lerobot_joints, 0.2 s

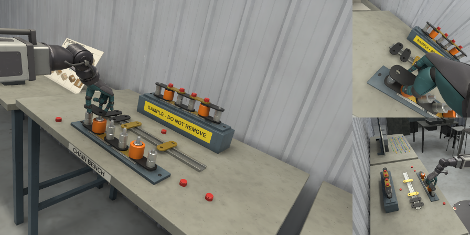R joints -2 94 25 8 -58 -4, 659 68 956, -2 10 -99, 99 11 0, 16, tips 13 19 125, 21 73 124, 5 29 74, -12 72 120, -28 85 105. Torso joints 617. Base. Camera 178 -720 1311, 73 59 -35, 68 -71 21
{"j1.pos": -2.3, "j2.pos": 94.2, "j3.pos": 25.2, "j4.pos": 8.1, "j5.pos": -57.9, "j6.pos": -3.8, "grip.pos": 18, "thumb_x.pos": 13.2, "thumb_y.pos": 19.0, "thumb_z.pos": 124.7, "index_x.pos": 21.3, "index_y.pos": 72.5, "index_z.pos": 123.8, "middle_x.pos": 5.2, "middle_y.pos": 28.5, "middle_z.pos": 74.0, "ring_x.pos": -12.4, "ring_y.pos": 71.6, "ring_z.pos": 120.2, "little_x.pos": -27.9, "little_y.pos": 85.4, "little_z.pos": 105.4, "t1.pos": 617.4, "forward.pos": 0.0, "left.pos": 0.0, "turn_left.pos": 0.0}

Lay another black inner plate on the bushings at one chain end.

{"j1.pos": -2.4, "j2.pos": 93.7, "j3.pos": 25.0, "j4.pos": 8.2, "j5.pos": -57.3, "j6.pos": -3.9, "grip.pos": 2, "thumb_x.pos": 15.1, "thumb_y.pos": 43.0, "thumb_z.pos": 119.1, "index_x.pos": 20.7, "index_y.pos": 57.3, "index_z.pos": 121.6, "middle_x.pos": 5.2, "middle_y.pos": 28.3, "middle_z.pos": 74.4, "ring_x.pos": -12.0, "ring_y.pos": 65.7, "ring_z.pos": 119.1, "little_x.pos": -27.8, "little_y.pos": 85.6, "little_z.pos": 106.2, "t1.pos": 617.5, "forward.pos": 0.0, "left.pos": 0.1, "turn_left.pos": 0.0}
